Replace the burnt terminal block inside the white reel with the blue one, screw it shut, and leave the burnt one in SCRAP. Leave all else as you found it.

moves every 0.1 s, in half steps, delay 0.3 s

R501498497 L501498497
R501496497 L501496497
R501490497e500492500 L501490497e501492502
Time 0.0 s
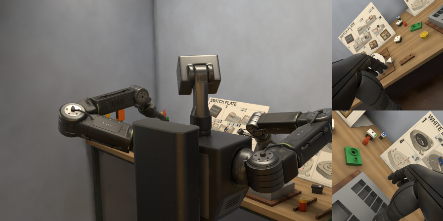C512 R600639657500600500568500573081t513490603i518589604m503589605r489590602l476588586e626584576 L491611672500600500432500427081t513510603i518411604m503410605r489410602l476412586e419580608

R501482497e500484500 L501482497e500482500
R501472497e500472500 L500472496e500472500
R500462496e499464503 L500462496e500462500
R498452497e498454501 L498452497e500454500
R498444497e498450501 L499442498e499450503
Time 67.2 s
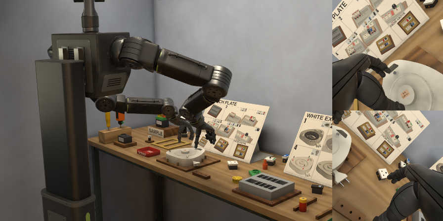C512 R541632704500600500578500563081t513489603i520589604m505589605r492534555l483533550e546552626 L522641756500600500422500437062t513498605i520423606m505424605r492466555l482467550e429583730

L495546499500498500500t500500499m500502500e517488501
L496548500t500498500i500501500m500502500e520484502
L496544500t500490500i500506500m500506500r500500498l501500499e522486498
L497536499t500499500i500499500m500501500r499500500l501500500e521486497
L497532499t500502500i500501500m500499500r500500501e522488494
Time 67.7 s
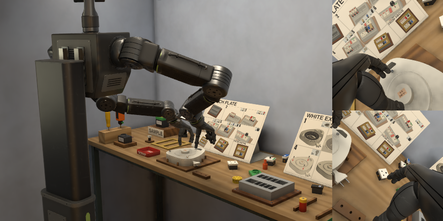C512 R541632704500600500578500563081t513489603i520589604m505589605r492534555l483533550e546552626 L522644756500600500422500437057t513495605i520425606m505426605r492466555l482467550e431583730

L496526500i500499500r500500501e521488492
L496516500m500498500
hold
hold
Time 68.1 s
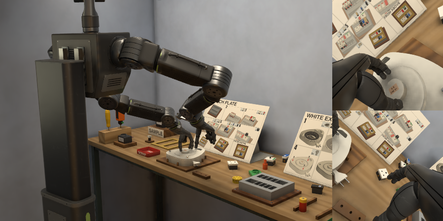C512 R541632704500600500578500563081t513489603i520589604m505589605r492534555l483533550e546553626 L522653756500600500423500436053t513492605i520426606m505428605r491466555l482467550e434581729

Lt500498500i500501500m500503500
L497500499t500496500i500503500m500505500
hold
Lt500496500i500504500m500505500
Lt500496500m500505500
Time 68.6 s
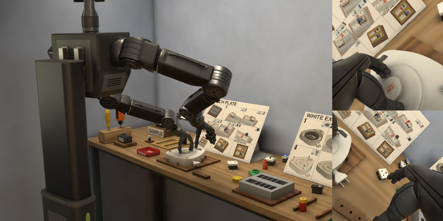C512 R541632704500600500578500563081t513489603i520589604m505589605r492534555l483533550e546552626 L522655756500600500423500436056t513495605i520426606m505427605r492466556l482467550e435580729

Lt500496500i500504500m500505500
Lt500496500i500504500m500505500
Lt500496500i500504500m500505500
Lt500496500i500504500m500505500
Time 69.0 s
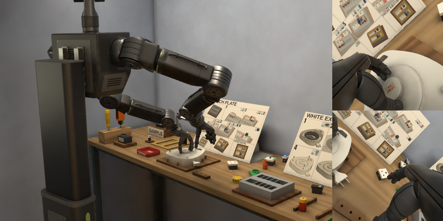C512 R541632704500600500578500563081t513489603i520589604m505589605r492534555l483533550e546552626 L522655756500600500423500436049t513492605i520429606m505432605r492466556l482467550e436580728

Lt500496500i500505500m500505500
Lt500501500m500499500
Li500505500m500499500
Li500506500
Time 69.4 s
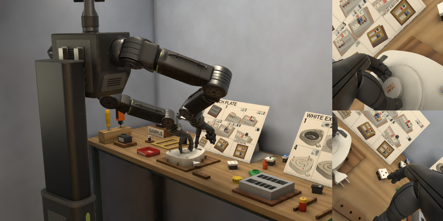C512 R541632704500600500578500563081t513489603i520589604m505589605r492534555l483533550e546552626 L522655756500600500423500436042t513489605i520432606m505439605r492466556l482467550e436580728

hold
Li500506500
L495498499i500507500
L495494499i500507500
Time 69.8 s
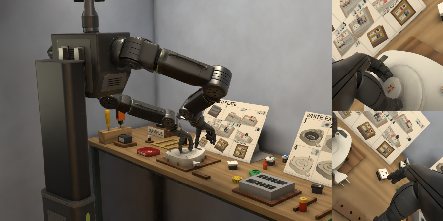C512 R541632704500600500578500563081t513489603i520589604m505589605r492534555l483533550e546552626 L522655756500600500423500436041t513490605i520437606m505438605r492466556l482467550e436580728

L495488499e496496512
L496484500t500491499i499505498m500504499r500500499e496492516
L496486500t501485498i499507498m500507498r500500497l500500498e498492515
L497490499t501488498i499505498
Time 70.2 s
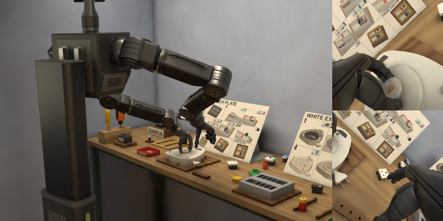C512 R541632704500600500578500563081t513489603i520589604m505589605r492534555l483533550e546552626 L522654756500600500423500436038t513490605i520442606m505438605r492466556l483467550e435580729

Lt500493499m500504499
Lt500494499i499504499r500500498l500500498
Lt500493499i499505499m500504499r500500498
Lt500492499r500500498l500500498
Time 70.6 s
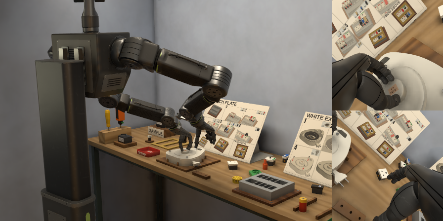C512 R541632704500600500578500563081t513489603i520589604m505589605r492534555l483533550e546552626 L522652756500600500423500436026t513483604i520445605m505442604r492466553l482467548e434579731

Lt501490499i500506499m500505499r500500498l500500498
Lt501489498r500499498
L495498499t501488497i499507498m500506498l500499498
Lt501487497r500499498
hold
Lr500499498l500499499
hold
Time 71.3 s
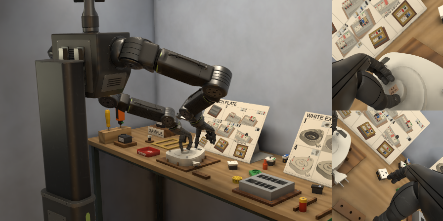C512 R541632704500600500578500563081t513489603i520589604m505589605r492534555l483533550e546552626 L522652756500600500423500436026t513483604i520446605m506443605r492466550l482467545e434579731

hold
L496496498t501490498i499505498m500504498
L496494498t500499500i500495500m500496500r500501502l500500502
Lt500509500i501485500m500487500r500501506l500501503
Lt500513500i501483500m500485500r500501505l500502506
L497496499t500513500i500485500m500488500
Lm500494500r500500502
